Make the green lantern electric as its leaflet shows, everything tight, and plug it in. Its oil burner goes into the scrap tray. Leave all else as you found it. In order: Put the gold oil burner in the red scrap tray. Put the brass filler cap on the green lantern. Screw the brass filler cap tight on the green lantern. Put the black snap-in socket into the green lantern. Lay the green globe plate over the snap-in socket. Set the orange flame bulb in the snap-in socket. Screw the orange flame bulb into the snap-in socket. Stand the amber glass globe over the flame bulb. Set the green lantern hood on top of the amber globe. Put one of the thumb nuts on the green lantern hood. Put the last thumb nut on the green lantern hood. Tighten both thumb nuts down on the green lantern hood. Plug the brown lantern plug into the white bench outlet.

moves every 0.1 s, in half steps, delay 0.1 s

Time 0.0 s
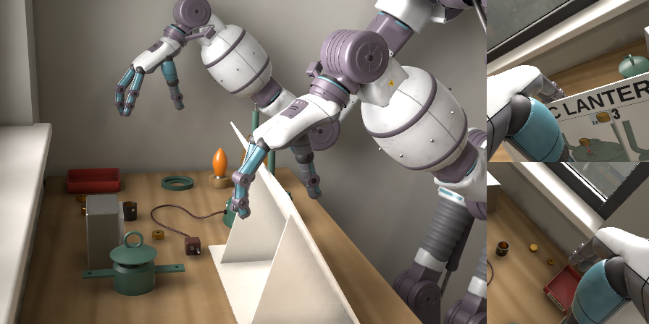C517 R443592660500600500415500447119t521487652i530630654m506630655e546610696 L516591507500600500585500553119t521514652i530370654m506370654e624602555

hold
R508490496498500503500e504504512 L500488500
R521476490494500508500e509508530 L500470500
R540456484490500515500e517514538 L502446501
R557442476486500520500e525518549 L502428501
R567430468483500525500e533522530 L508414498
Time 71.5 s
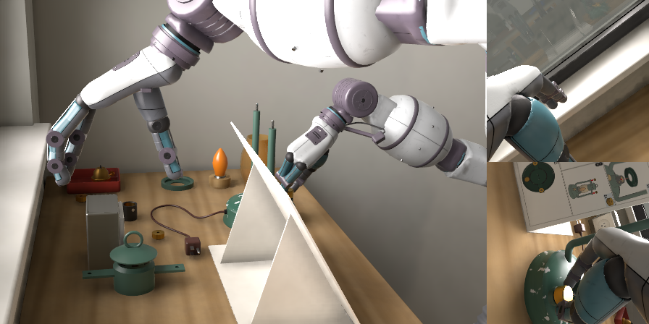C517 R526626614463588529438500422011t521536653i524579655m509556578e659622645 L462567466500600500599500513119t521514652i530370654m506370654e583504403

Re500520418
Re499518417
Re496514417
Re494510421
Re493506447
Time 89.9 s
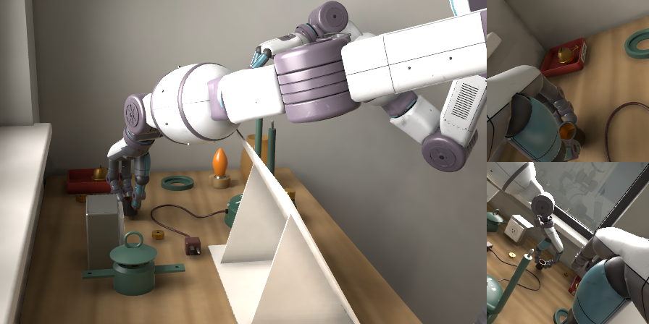C517 R511581656470594484417466456074t521494653i522622655m508554593e631613674 L439631607500600500569500427024t522465653i533421655m509421654e529544507

L573452506498486499500
L594456508498484499500
L603460509499484497500
L606468514499484497500e502480458
L605466516498484496500e501480470
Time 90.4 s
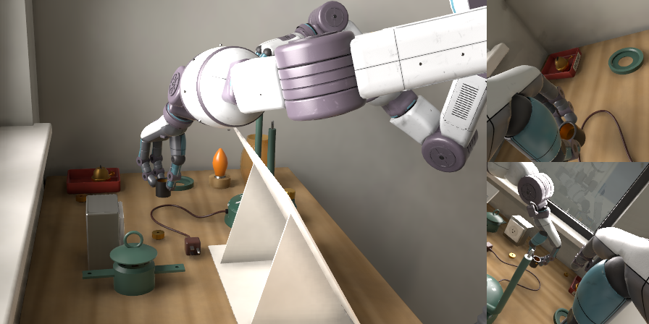C517 R511581656470594484417466456074t521494653i522622655m508554593e631613674 L459620608501600500577499436024t522465653i533421655m509421654e529539492

L607468517498484496500e499484480
L607474513498482496500e501494484
L609474511498482496500e501496488
L608470508498482496500e501496496
L610472505497484498500e501500496
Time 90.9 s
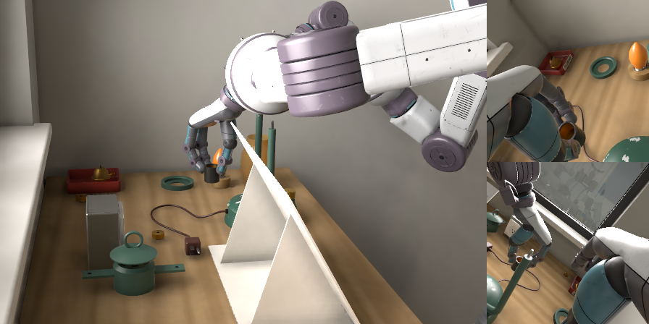C517 R511581656470594484417466456074t521494653i522622655m508554593e631613674 L486612611502600500586498449024t522465653i533421655m509421654e529536486

L608472501498484499500e499500497
L598478499499486502500e500502500
L580488496501490503500e501506503
L550502498499494502500
L526516498
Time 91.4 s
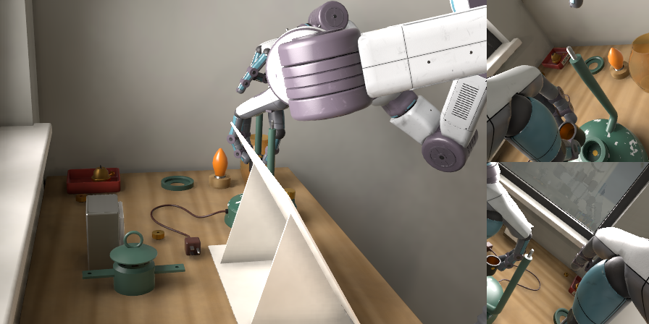C517 R511581656470594484417466456074t521494653i522622655m508554593e631613674 L510606611499600501591501460024t522465653i533421655m509421654e529537484

L509516501
hold
hold
hold
L503506499501500498500
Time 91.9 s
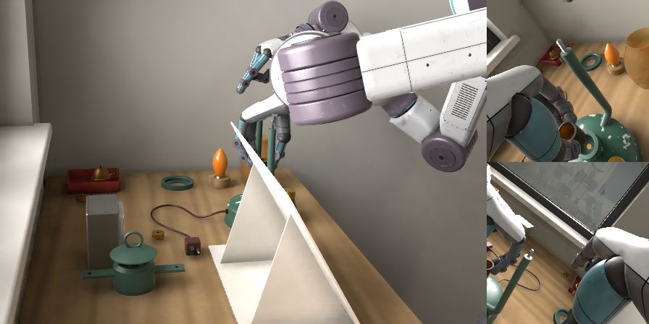C517 R511581656470594484417466456074t521494653i522622655m508554593e631613674 L511608611500600500592500460024t522465653i533421655m509421654e530539485

L503514499503500499500
L503526499506500499500
L501530498t502474492
L502532497e505518496
L503526499e504510501
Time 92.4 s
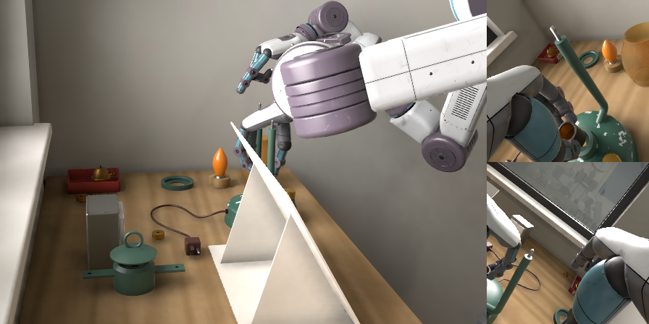C517 R511581656470594484417466456074t521494653i522622655m508554593e631613674 L512614611501600502592500460024t521465653i533421655m509421654e531543484

L502524501e503510502
L499522502e503512502
L500524500e503514502
L502522501e504512501
L502520501e504512501
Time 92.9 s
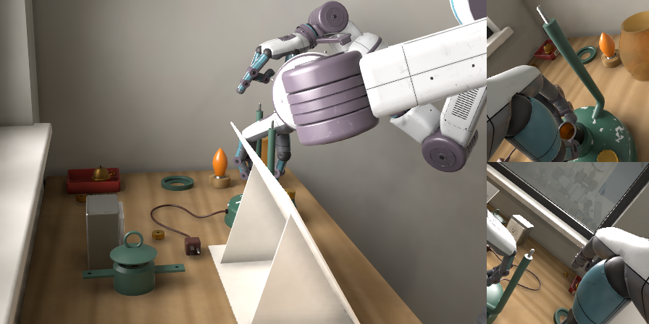C517 R511581656470594484417466456074t521494653i522622655m508554593e631613674 L512619611501600503592500460024t521465653i533421655m509421654e532545484

L501520498e503512499
L501524498e503514499
L501524498e503512499
L501522498
hold
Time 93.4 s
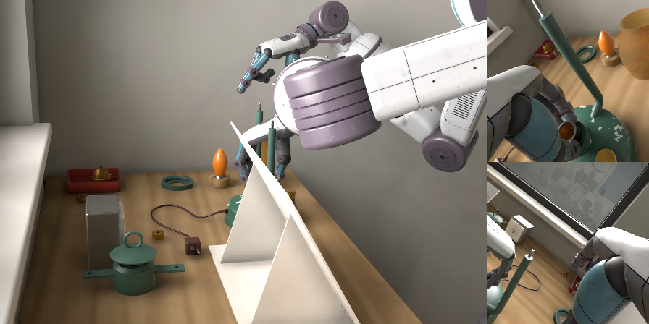C517 R511581656470594484417466456074t521494653i522622655m508554593e631613674 L512620611500600503592501460023t521465653i533421654m509421654e532547484

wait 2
L501516498
L501510498
L500506500
L502500501
hold
